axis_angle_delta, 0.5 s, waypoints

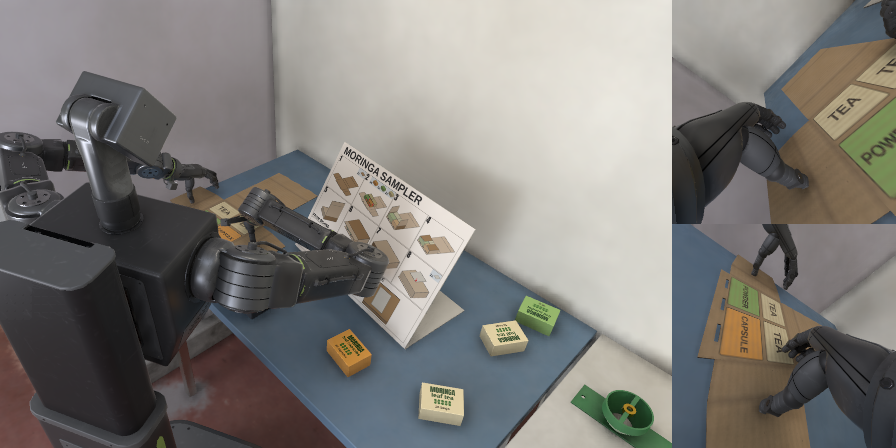R 480 -1 817, 8 5 -100, 84 53 9, 71, tips 12 -2 104, 18 81 105, 3 81 105, -10 81 102, -23 80 90. L 588 203 823, 20 -12 -97, -85 48 -23, 69, tips 12 1 105, 18 -80 105, 3 -81 105, -10 -82 102, -23 -81 90. Base. Camera -488 -533 1709, 75 23 -62, 32 -95 4

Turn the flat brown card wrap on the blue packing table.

right position: 0.0 0.1 -0.1; rotation: 0.08 -0.11 0.99 3.3; gripper: 7.2; thumb: 0.2 0.0 0.1; index: 0.0 0.0 0.0; middle: 0.0 0.0 0.0; ring: 0.0 0.0 0.0; little: 0.0 0.2 -0.1
left position: -3.6 1.6 -0.6; rotation: -0.32 -0.55 0.77 0.8; gripper: 7.4; thumb: 0.1 0.5 -0.1; index: 0.0 -0.1 0.0; middle: 0.0 -0.1 0.0; ring: 0.0 0.0 0.0; little: 0.0 -0.1 -0.1
base: 0.0 0.0 0.1
